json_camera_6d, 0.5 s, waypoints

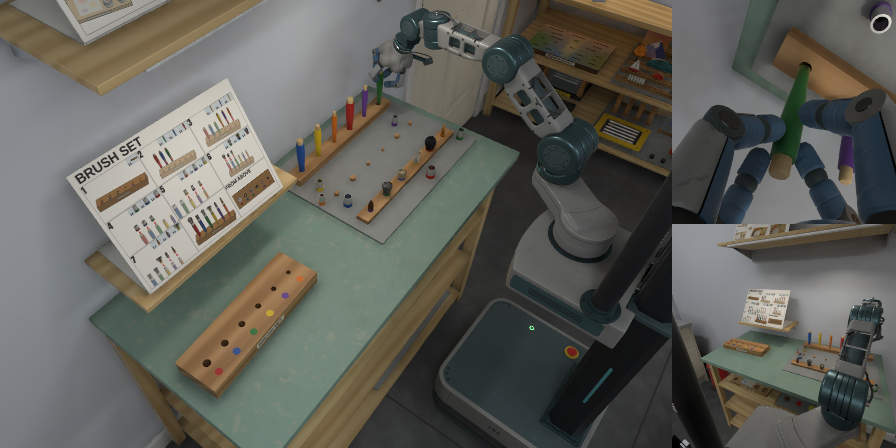R 147 -471 1756, -29 29 91, -80 46 -39, 16, tips 0 -12 157, 30 0 157, 0 23 157, -31 0 157. Base. Camera 1184, 0 -65 -76
{"arm": {"position": [0.147, -0.471, 1.756], "rotation": [0.535, 0.839, -0.097, -0.795, 0.462, -0.393], "gripper": 0.016, "thumb": [0.000, -0.012, 0.157], "index": [0.030, 0.000, 0.157], "middle": [0.000, 0.023, 0.157], "ring": [-0.031, 0.000, 0.157]}, "base": [0.000, 0.000, 0.000]}

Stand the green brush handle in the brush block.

{"arm": {"position": [0.147, -0.479, 1.745], "rotation": [0.535, 0.839, -0.098, -0.795, 0.462, -0.393], "gripper": 0.001, "thumb": [0.000, -0.004, 0.153], "index": [0.030, 0.000, 0.157], "middle": [0.000, 0.010, 0.152], "ring": [-0.031, 0.000, 0.158]}, "base": [0.000, 0.000, 0.000]}
